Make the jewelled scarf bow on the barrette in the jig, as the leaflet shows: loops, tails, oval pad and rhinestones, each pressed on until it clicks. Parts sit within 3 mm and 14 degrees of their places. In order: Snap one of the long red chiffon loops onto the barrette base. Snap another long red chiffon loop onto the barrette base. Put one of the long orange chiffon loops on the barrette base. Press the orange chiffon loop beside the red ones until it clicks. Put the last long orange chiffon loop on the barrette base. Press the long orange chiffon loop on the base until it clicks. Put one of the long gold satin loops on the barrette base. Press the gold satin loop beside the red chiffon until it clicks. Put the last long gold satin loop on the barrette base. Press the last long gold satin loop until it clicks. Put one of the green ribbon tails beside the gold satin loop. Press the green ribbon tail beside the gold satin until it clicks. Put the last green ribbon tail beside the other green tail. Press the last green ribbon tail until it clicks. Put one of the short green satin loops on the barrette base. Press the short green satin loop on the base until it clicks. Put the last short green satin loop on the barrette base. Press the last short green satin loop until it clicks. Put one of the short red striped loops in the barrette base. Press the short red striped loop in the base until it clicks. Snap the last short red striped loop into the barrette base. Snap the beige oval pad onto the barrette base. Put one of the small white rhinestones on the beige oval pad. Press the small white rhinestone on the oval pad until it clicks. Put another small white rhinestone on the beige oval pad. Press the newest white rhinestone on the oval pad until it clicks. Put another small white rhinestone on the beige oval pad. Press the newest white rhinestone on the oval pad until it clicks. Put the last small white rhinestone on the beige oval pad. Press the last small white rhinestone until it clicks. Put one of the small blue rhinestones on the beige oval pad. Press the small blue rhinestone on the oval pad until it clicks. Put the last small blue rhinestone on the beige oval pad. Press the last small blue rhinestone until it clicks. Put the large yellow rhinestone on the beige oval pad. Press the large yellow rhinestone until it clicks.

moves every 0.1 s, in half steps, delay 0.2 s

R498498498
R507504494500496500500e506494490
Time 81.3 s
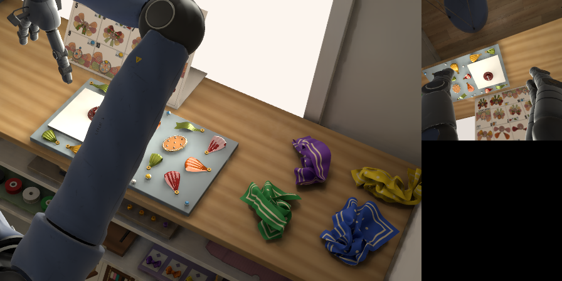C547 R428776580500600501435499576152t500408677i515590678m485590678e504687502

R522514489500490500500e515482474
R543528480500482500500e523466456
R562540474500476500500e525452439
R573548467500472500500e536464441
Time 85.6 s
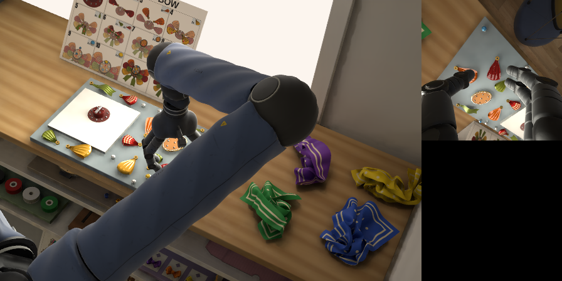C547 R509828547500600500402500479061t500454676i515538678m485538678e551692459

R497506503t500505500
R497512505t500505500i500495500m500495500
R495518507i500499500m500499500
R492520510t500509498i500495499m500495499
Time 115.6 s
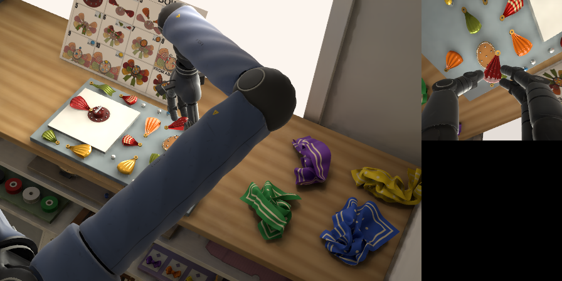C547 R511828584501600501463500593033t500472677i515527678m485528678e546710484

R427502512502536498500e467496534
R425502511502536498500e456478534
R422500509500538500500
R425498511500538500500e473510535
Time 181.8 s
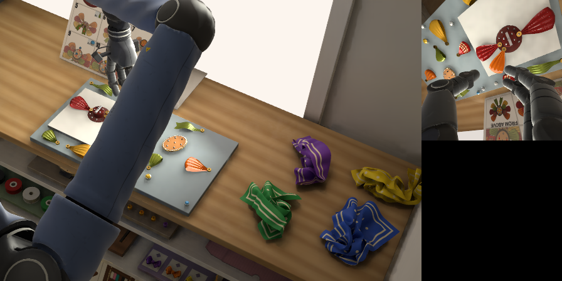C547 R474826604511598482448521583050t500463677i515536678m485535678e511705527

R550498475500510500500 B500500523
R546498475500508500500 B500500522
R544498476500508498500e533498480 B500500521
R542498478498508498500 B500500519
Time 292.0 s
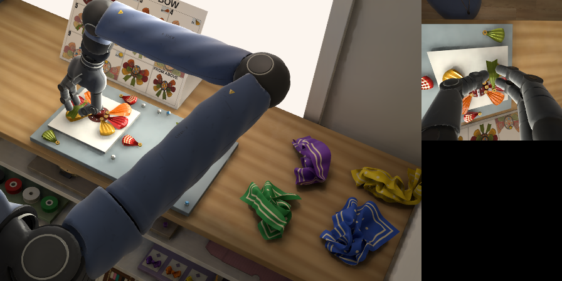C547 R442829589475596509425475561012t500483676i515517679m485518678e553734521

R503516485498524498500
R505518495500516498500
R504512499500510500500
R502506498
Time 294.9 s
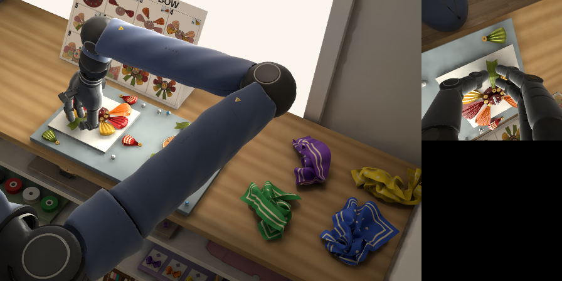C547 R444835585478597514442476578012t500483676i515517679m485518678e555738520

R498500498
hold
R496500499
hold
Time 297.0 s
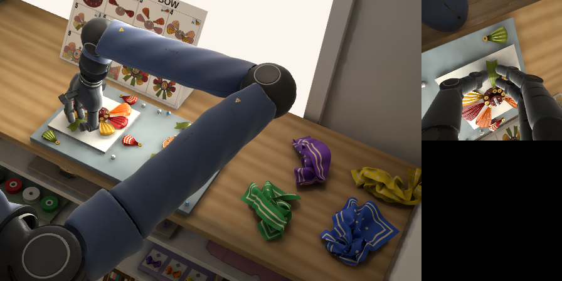C547 R444836585478597514442476578012t500483677i515517679m485518678e555739520

R498498498
hold
hold
hold
hold
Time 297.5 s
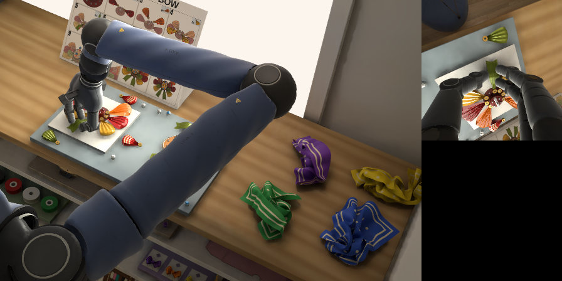C547 R444836585478597514442476578012t500483677i515517679m485518678e555739520

R498498500500502500500
hold
R498498498498500500500
hold
R498498500498500502500
hold
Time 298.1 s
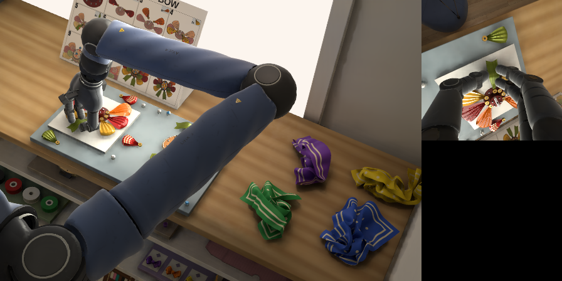C547 R444836585477597513443476578012t500483677i515517679m485518678e556739520

R500498500498500500500
R498498500498500500500
hold
hold
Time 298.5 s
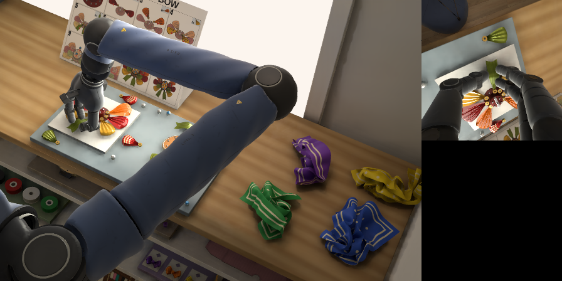C547 R444836585476596512443476579012t500483677i515517679m485518678e556740520

hold
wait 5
R498498500498500500500
hold
R498498498498500502500
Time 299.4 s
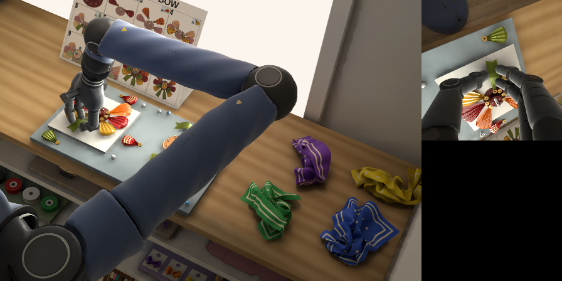C547 R444836585476596512443476579012t500483677i515517679m485518678e556740520

hold
R498500498498500500500
hold
hold
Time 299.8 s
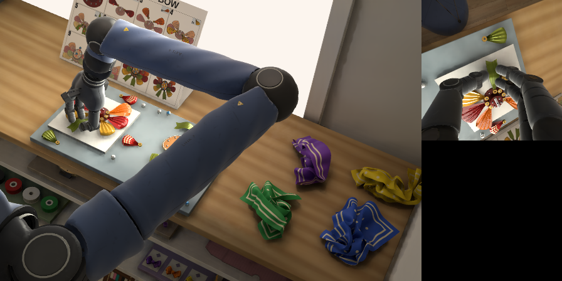C547 R444836585475596511443476579012t500483677i515517679m485518678e557741520

R498498498
hold
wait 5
R498498498498500500500
R500498498498500502500
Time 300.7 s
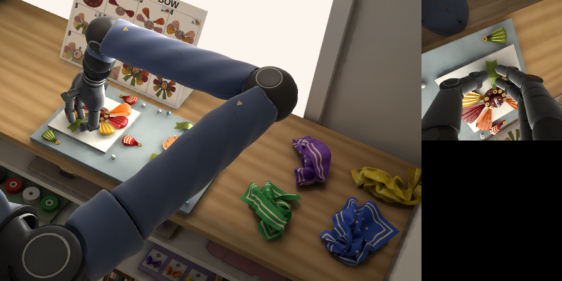C547 R444836585475596511443477579012t500483677i515517679m485518678e556741520

R500498500498500502500
R498498500497500503500
hold
R498498500
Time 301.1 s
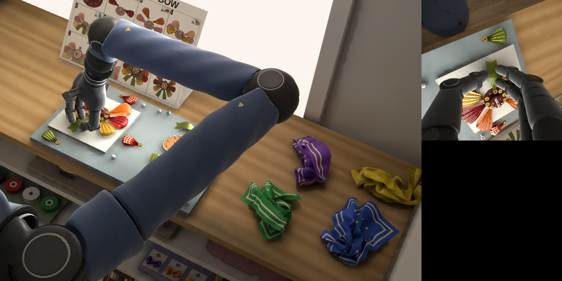C547 R444836585473596509444477579012t500483677i515517679m485518678e557742519

R498498500498500500500
hold
hold
hold
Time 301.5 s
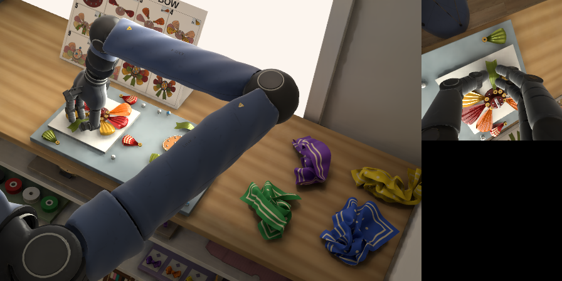C547 R444836585472596508444477580012t500483677i515517679m485518678e557742519

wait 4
R498498498
R498498498498500502500
hold
R498500498
R498500498498500500500
hold
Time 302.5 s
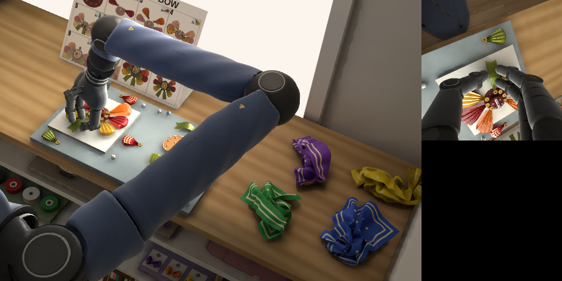C547 R444836585471595507444477580012t500483677i515517679m485518678e558743519

R498498500
hold
hold
hold
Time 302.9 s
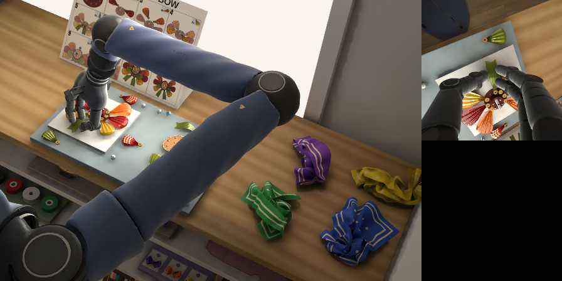C547 R444836585471595507444477580012t500483677i515517679m485518678e558743519

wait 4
Rt500498499i500501500m500499500
Ri500501500m500499500
Ri500500501m500500501
Rt500497500i500499500m500500499
Rt500496501i500499500m500500499
Rt500496501
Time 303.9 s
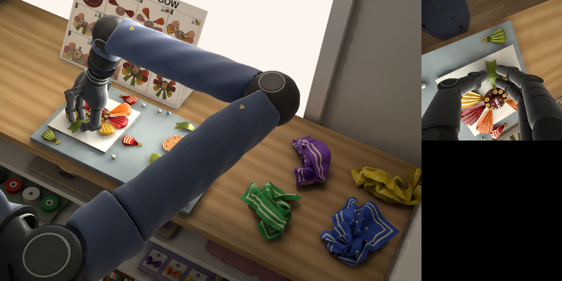C547 R444836585471595507444478580015t500481676i515518679m485518679e558743519

Rm500500501
Rm500500501
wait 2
R498492498
R498486498
R500480500496498501500e498486498
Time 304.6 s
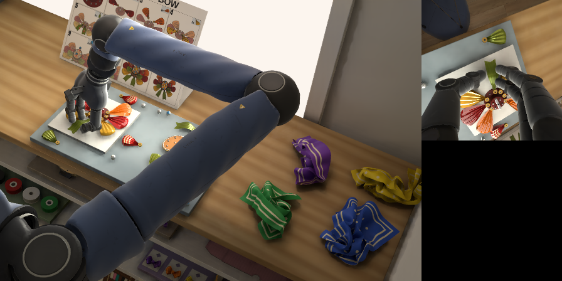C547 R444836585471595507444478580018t500477677i515517679m485518678e558743519

R503478503490496500500
R510482506484492502500
R514488507480490500500
R516492509478490501500e473472516
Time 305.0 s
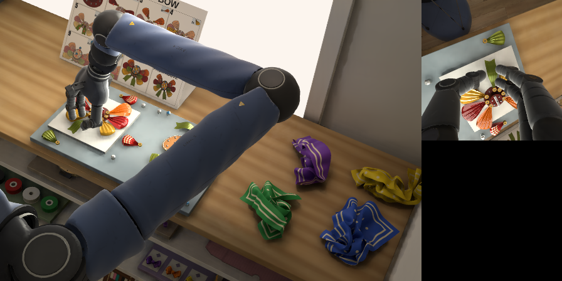C547 R445833585471596501443481580018t500477677i515517679m485518678e556739520

R515496511478490501500e467456518
R512502510486494501500
R508508507494498499500
R505512503
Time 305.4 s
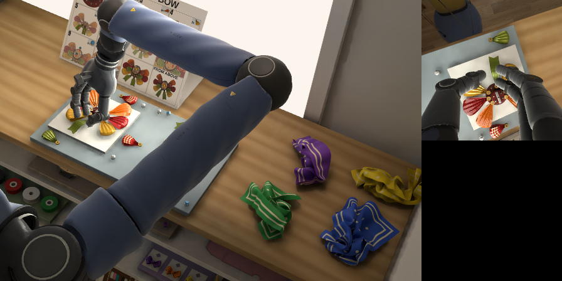C547 R449832587470594484437493577018t500477677i515517679m485518678e551733523

R500506502
R498502500500500500500
hold
hold
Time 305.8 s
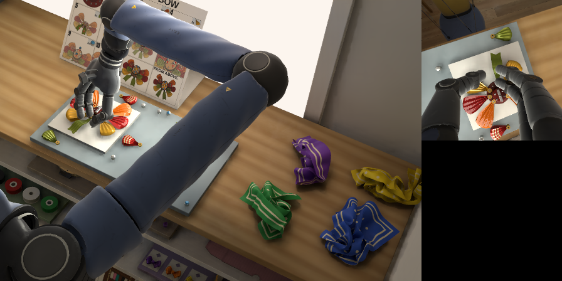C547 R450834588470594483437494577018t500477677i515517679m485518678e550734524

hold
R498500498
R496504499
R496506499
R496504499
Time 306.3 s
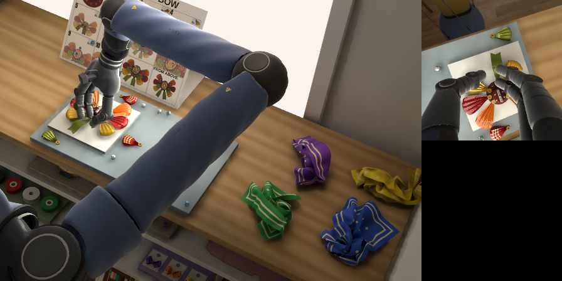C547 R450834588470594483437494577018t500477677i515517679m485518678e550735524

R498502498
hold
R498500500
R498500500
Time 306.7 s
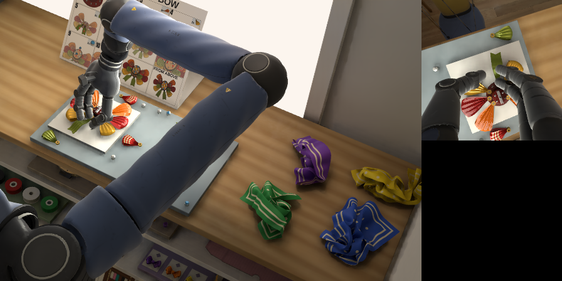C547 R450836588470594483437494577018t500477677i515517679m485518678e550735524

Re498496500
hold
hold
hold
